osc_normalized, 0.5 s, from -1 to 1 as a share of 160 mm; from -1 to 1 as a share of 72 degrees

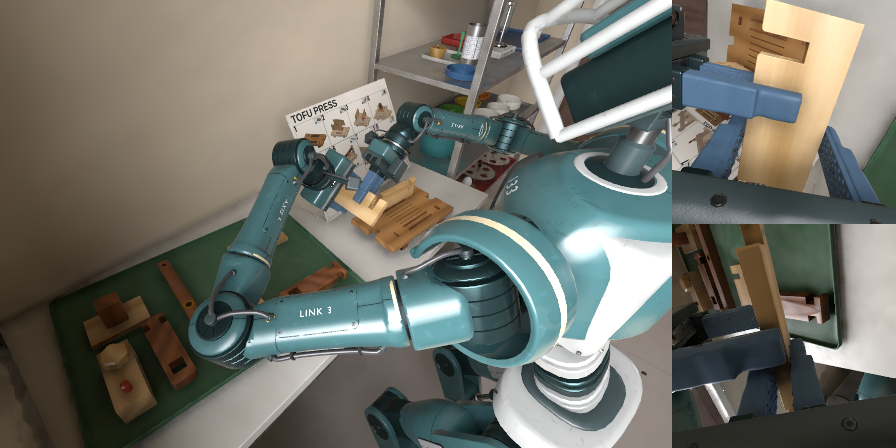R 402 88 993, -6 71 -71, 6 -70 -71, 12. L 427 100 992, 6 -70 -71, -6 71 -70, 59. Base. Camera -54 525 1448, 59 -48 -64, -61 -79 3

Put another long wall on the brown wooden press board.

[0.000, 0.000, 0.000, 0.000, 0.000, 0.000, 0.99, 0.000, 0.000, 0.000, 0.000, 0.000, 0.000, -0.49, 0.000, 0.000, 0.000]
